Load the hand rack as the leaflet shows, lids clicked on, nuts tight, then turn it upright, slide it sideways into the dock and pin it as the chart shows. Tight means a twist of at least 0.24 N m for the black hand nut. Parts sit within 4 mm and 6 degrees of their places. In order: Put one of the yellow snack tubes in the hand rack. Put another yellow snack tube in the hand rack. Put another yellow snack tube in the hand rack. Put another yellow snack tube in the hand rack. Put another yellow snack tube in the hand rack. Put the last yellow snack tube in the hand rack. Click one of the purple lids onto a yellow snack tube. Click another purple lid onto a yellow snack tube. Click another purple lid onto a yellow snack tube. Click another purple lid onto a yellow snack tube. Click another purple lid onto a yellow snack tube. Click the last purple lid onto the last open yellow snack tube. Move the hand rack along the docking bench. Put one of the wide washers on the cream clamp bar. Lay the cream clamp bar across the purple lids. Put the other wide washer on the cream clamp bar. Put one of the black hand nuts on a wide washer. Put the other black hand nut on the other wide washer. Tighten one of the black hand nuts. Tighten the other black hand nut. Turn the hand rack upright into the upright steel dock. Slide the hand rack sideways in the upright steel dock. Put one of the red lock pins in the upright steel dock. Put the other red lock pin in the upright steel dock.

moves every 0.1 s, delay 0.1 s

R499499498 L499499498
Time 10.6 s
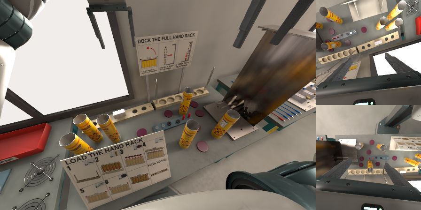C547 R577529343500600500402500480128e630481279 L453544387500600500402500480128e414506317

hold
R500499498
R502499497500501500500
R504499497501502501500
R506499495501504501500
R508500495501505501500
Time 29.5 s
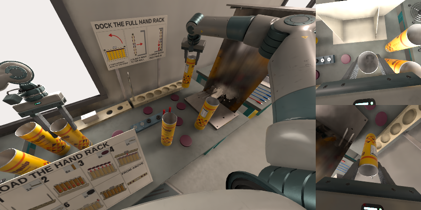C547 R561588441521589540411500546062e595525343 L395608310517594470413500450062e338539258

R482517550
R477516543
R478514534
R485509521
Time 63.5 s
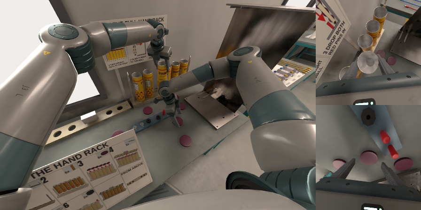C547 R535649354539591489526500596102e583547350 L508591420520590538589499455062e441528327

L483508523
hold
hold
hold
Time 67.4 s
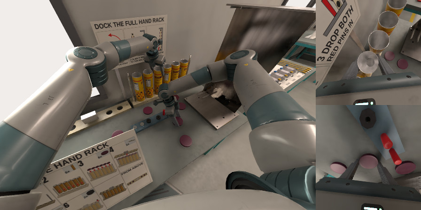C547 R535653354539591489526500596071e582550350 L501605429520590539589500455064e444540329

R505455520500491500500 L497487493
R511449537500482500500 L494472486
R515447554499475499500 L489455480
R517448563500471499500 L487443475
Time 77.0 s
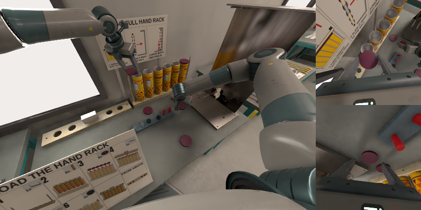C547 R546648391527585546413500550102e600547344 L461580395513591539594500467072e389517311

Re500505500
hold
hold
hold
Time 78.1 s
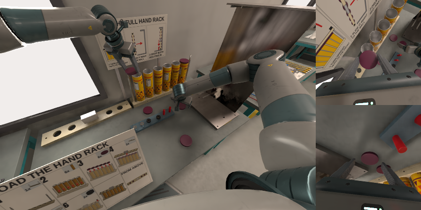C547 R546648391526585546413500550102e600548344 L461579395513591539594500467072e389516311

hold
hold
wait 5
R499507501 L505498513502500499500e510502508
R499514502500501500500 L509500527504500498500e516506512
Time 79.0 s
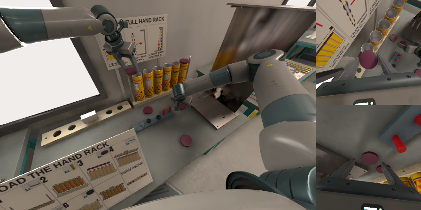C547 R546648391526585546413500550102e600548344 L461579395513591539594500467072e389516311

R499515502 L512508534508500497500
R500509502500501500460 L510519532512500496500
R499502500501500500460 L506528520514500495500
R499498499501500500460 L502529509514500495500
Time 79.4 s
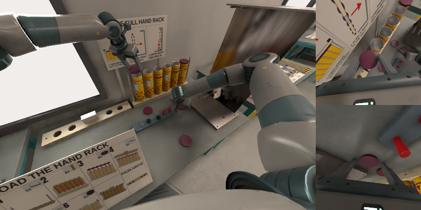C547 R546653392527585545414500551087e598551345 L464583405516587546594500467072e392519314

R499498498501500500488 L501523503
R500498499500500500500 L502513504
R500499499 L502508505495500502500
L502508503487500504500
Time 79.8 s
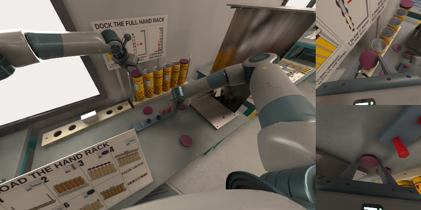C547 R546653392527585546414500551071e599551345 L465591408519582554594500467072e390526315

L501510499484500506500
L500511496485500505500
L499509495
L499506496495500502500
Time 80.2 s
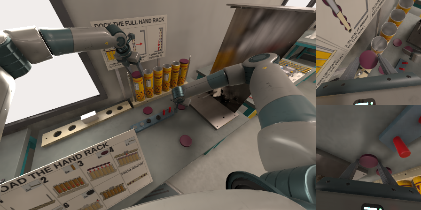C547 R546653392527585546414500551071e598551345 L465593408514591540594500467072e397526319

L499505497
hold
hold
R500485500 L499505498499500500516
R499469502 L499503497
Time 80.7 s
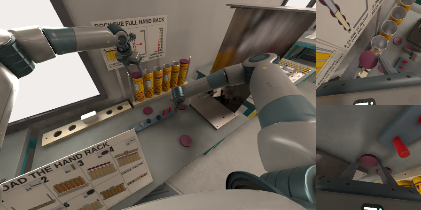C547 R546653392527585546414500551071e599551345 L465593408513591539594500467072e398526319

R498449510500499500500 L498490493
R498436519500497500500 L499471485500501500500
R497428527500496500500 L511457471500507500500
R496424533500495500500e501458494 L526452459500515500500e495474489
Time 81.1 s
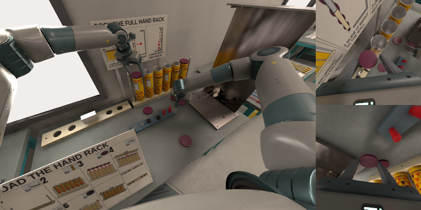C547 R546640394526585546413500550071e601544343 L465592406513592538594500467088e397524318

R496423536500495499500 L542456449500521500500e499476491
R496422537500495499500 L551466444500525500500e502481494
R496423537501495500500 L556485440500527499500e503493499
R496423538501495500500 L558506439499529499514e506505505
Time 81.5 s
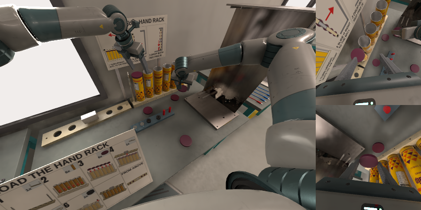C547 R545616406524585547411500545071e602530341 L476577392520591535586500449088e396516315

R495424539501494500500 L556525440499531499500
R495426542501493499500 L554539441499531500500
R494434548501493500500 L551548444499530499500
R493445555501495500500 L549553446499529499500
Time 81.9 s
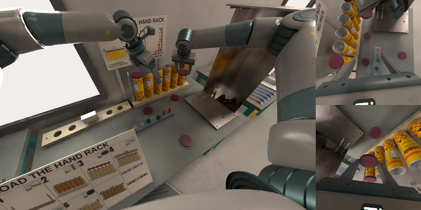C547 R543591419521585549408500539071e599520339 L494582373531591526565500424102e398518316

R487465559501497500500 L547555448500527499500
R482484558501498500500 L546556448500527499500
R479498551 L545556448500526500500e528536517
R480504540 L545555448499526499500e531536516
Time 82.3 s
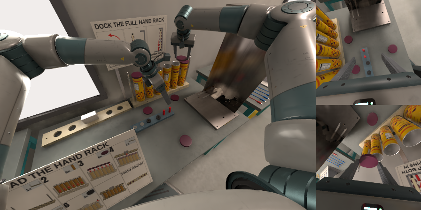C547 R540578438518585549406500534071e587517343 L510600356537591515538500407102e404530322

R486503525 L545555448500526500500e534537515
L544555448500526499500
R497500502 L544555447500526500500
L544555449500525500500
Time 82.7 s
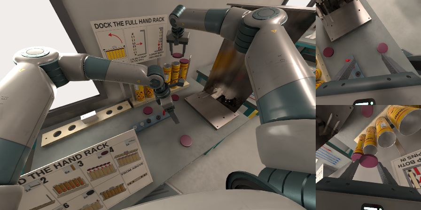C547 R536578449518585550406500534071e576521347 L525619339540591503509500400102e415541327

L541555452500525500500
L535555458500523499500
L524550469500516499500
L515542480
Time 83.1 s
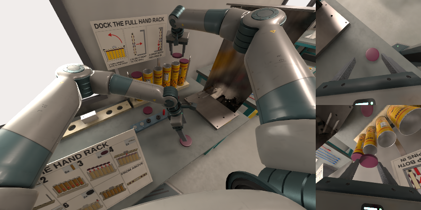C547 R535578449518585550406500534071e576521347 L538637324539592492480499402102e429555330

L507527490
Le504510499
L500504498500500500500
hold
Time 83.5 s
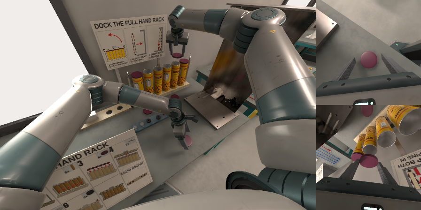C547 R535579449518585550406500534071e576521347 L542648319539591489473500404102e434564329

hold
hold
hold
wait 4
R498505497495500501500 L499508499
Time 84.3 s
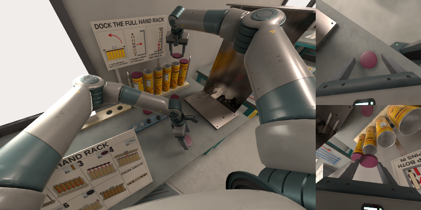C547 R535579449518585550406500534071e576521347 L542649319539591489473499404102e435564329

R498512496490499503500 L499516500
R497519495486499504500 L499516500
R497522495486500504500 L499509500501500499460
R498523496489500503500 L499503499501500500460
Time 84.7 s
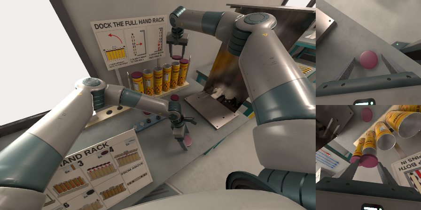C547 R535583448514590541406500533071e573524349 L542653319539591489473499404101e435567329

R499520496492500502500 L499500498501500500473
R498514493
R498508491499500500500
R497505492507500498500
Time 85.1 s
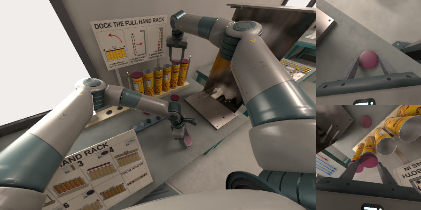C547 R534590447512594532406501533071e568528350 L542653319539591489473500404072e435567329

R499505495514500495500
R500508498516500495500
R500510499514500496500
R499507500509499498500
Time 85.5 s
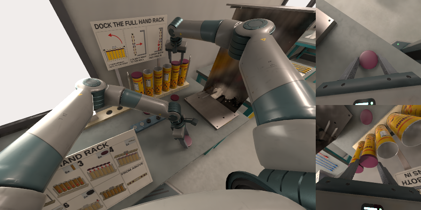C547 R534592446517588545406501533071e575527349 L542653319539591489473500404072e435567329

hold
hold
hold
R499503498
hold
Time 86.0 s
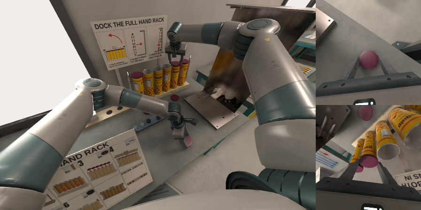C547 R534593447518585550406500533071e578527349 L542653319539591489473500404072e435567329

hold
hold
L499500500
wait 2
R499503499499500500517 L498486501500500500500
R499501497 L496471503500499500500
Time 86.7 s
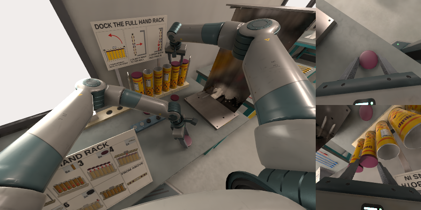C547 R534593447517585550406500533074e578527349 L542654319539591489473500404072e435567329

R497489492 L488456515500491500500e482469502
R494476483 L477449528500482500500e473461501
R489467466500497500500e512475490 L467447541500474500500
R485468451500494499500 L461447549500471500500
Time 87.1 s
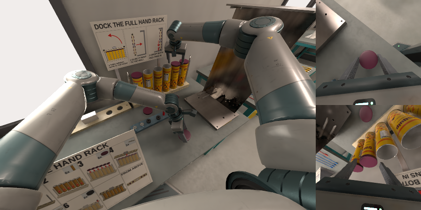C547 R533590444517585550405500533088e579525348 L538640325540591494485500401072e430559329

R483475437500490500500 L458448553500469500500
R484489431500486500500 L457449554500468500500
R491515439499483500500 L457449554500467500500
R497541452499481500514 L457448555500467500500
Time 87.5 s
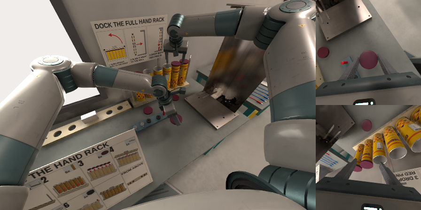C547 R528584423510584553402500519088e592516341 L523621345540591510524500403072e414543327

R503563470498481500500 L456449555500468500500
R507574483499481500500e528539500 L455449555500468500500e478465488
R510577493499483500500 L455449554500468500500e483464488
R511577497499484500500 L455448553501467500500
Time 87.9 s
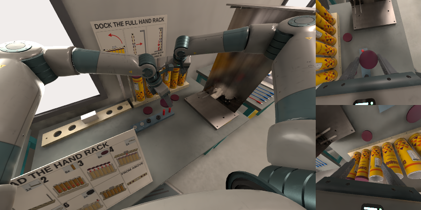C547 R529603416501585553400501500102e600524340 L511607361535591521554499416072e407535324

R512576499500485500500 L455448552501467501500
R512575500500485500500 L454448553501467501500
R512572500500487501500 L454450554500468501500
R510568500500489501500e505538501 L454454554500469500500
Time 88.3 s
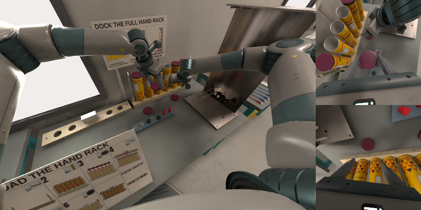C547 R533628416492585552401501483102e606538340 L496591379524591532581499441072e404523320

R506556499500493501500 L457464553501475500500
R503543499 L461476550501483500500
R501526498 L467489544501491501500
L474497536
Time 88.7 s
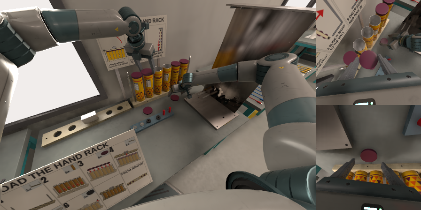C547 R535647416487585551403500475102e608549340 L483580397515592537594499465072e405518319

L484500523
hold
L498499502501500500500
L499499499
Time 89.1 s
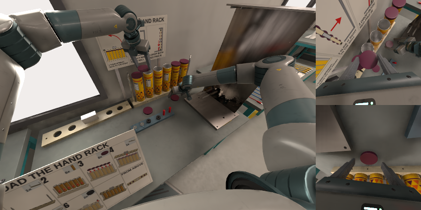C547 R535649416487585551403500475102e608551340 L478580405514591538594500467072e406520320

hold
hold
hold
R499499499
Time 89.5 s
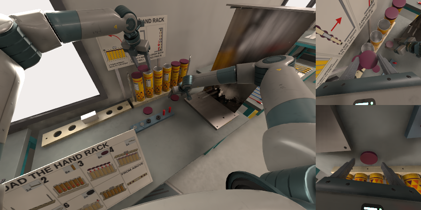C547 R535649416487585551403500475102e608551340 L478580405514591538594500467072e406520320

hold
hold
hold
L499499498
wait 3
R499507500 L503503507504500499500
R499514501501499499500 L506508517508500497500
R499515500 L510515527513500496500
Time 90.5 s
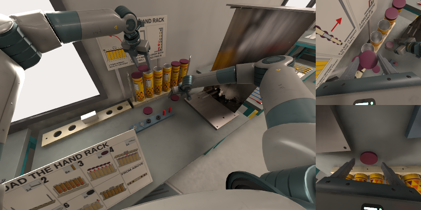C547 R535650416487585551403500475102e608551341 L478580406514591540594500467072e406520320

R500509500501500500460 L511519532515500495500
R499502499500500500460 L509522524514500495500
R499499499500500500475 L505522514510500496500
R499498498 L502516508e500513503
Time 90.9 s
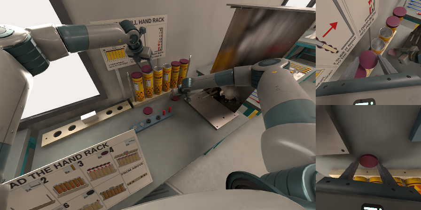C547 R535653416487585551403500475071e607554341 L482587415518583552594500467072e406526322

L502510507
L501506506494500502500
L501507502487500505500
L500510499484500506500
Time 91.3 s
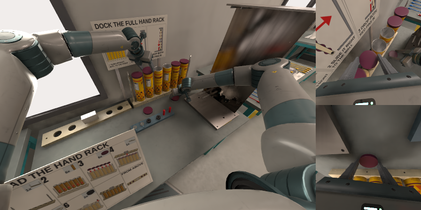C547 R535653416487585551403501474071e607554341 L483591418519583552594500467072e407529323

L500512495485500505500
hold
hold
hold
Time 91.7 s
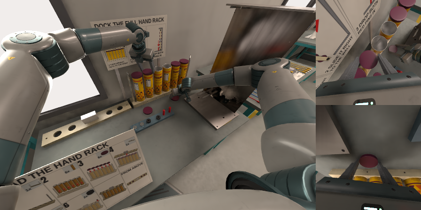C547 R535653416487585551403501474071e606554341 L482593417514591540594500467072e417530326

L499505498
hold
hold
R500486499 L499505498499500500516
R499471500500501500500 L499503497
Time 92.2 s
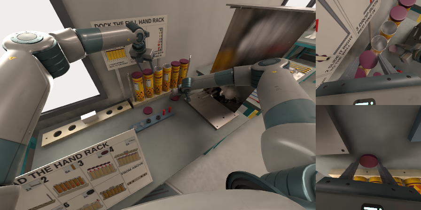C547 R535653417487585551403501474071e606554341 L482593417514591540594500467072e417530326

R499451501500504500500 L497490494
R498437500500508500500e499464499 L498475486
R498427500500512500500 L506471470501498500500
R497422501500515500500 L517476455501496500500
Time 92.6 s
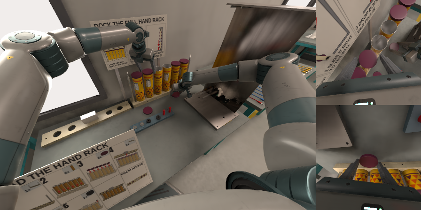C547 R535641416488585552402500478071e608547339 L482592415514591539594500467088e416528325

R497421502500517500500 L528489443502494500500
R498420503500517499500 L531502439502492499500
R498420502500518499500e480457501 L525522442502491499500
R496420503500518499500e477457501 L514541449502490499514e498502500
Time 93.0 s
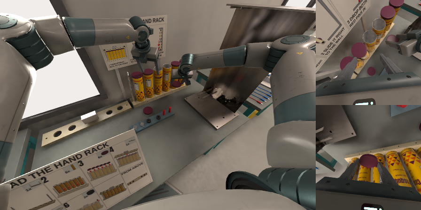C547 R535616418498585553400500495071e606534339 L489587400512590542596500472088e413520322

R494420504500520500500e471457502 L500558460502490499500e496515503
R490423508500521500500 L490567471502490499500
R480434516500520500500 L482571480502491499500
R470450526500516499500 L478572486502491500500
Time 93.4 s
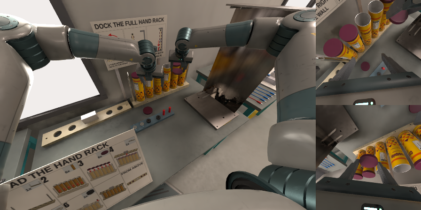C547 R533590420509585552401500517071e598519340 L492603386507589546599500484102e411522322

R463471535500511499500 L476572489502492500500e492545507
R463488540501507499500 L477572490502492500500e493547506
R470500538 L479569491503493499500e493545504
R477503533 L483564492502494499500
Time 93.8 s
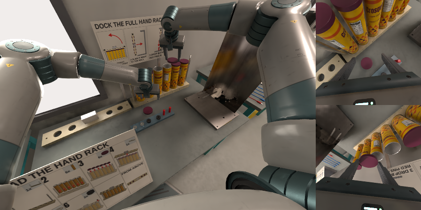C547 R523577430518585549405501532071e579514344 L485627383503588548600500494102e408536324

R487503521 L488553494502496500500
L493541496
L497525497
hold
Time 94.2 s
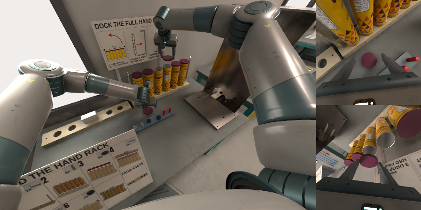C547 R518579438518585550406501533071e569517347 L480646381501587550600500499102e407549325

hold
R499499499
hold
hold
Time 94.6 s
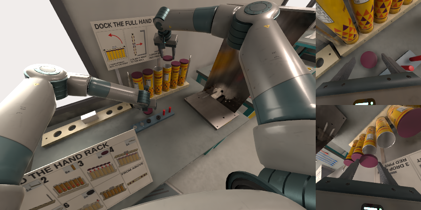C547 R518579439518585550406501533071e569518347 L480649381500586550600500499102e407552325

hold
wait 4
R500505497495500502500 L500507500
R500512496490500504500 L501514500
R500519495486500506500 L501515500
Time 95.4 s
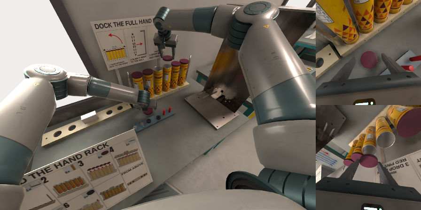C547 R517579439518585549406501533071e568518348 L480649381500586550600500499102e407552325

R500523496486500506500 L500508500500500500460
R501523496489500504500 L500502500500500500460
R500521496492500503500 L500500499500500500473
R499515494
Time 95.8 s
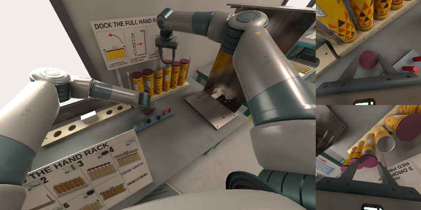C547 R517586438512593536406500533071e566523349 L480653381500587550600500499072e408555325

R498508492499500500500
R498505493507500497500
R499505495514500495500
R500508498516500494500 L499499498
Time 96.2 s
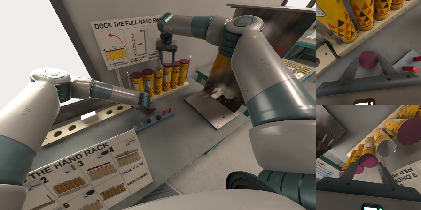C547 R517591436513592536406500533071e568524349 L480653381500587550600500499072e408555325

R500510500514500496500
R500507501509500497500
R499505499
hold
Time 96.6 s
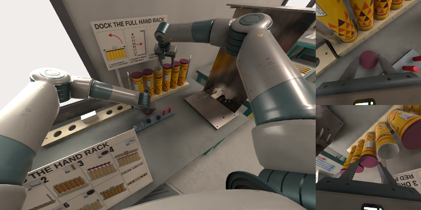C547 R517593437517585549406500533071e571524349 L480653381500587550600500499072e408555326

L500499500
Le503498501
hold
hold
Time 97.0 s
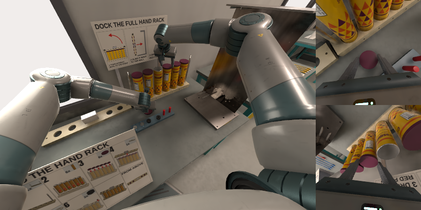C547 R517593437518584551406500533071e571524349 L480653381500587550600500499072e408555326

hold
R500504499499500501517 L500485500
R499502498 L501470501
R498490493 L506449506500503499500e499465499
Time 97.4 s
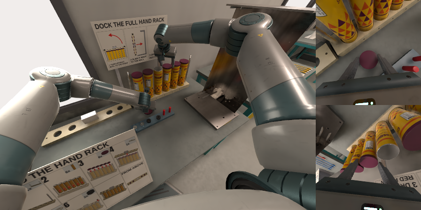C547 R517594437518585550406500533088e571524349 L480653381500587550600500499072e408554326

R499476488 L513436511500506500500
R513470493500501500500 L519427517500509500500
R531471505500503500500 L523424520500510500500
R549478521500504500500e516496496 L524423523500510500500e511457496
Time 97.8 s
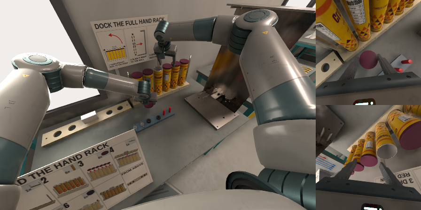C547 R517589434517585550406500533088e573521348 L484635384503587550600500494072e408541325

R560485531500505500500 L525423524500510500500e513460496
R564489535500505500500 L525422524500511500500e516462496
R566489536500505500500 L525422523500511499500e516467496
R564490535500505499500 L524422523501511499500e518472497
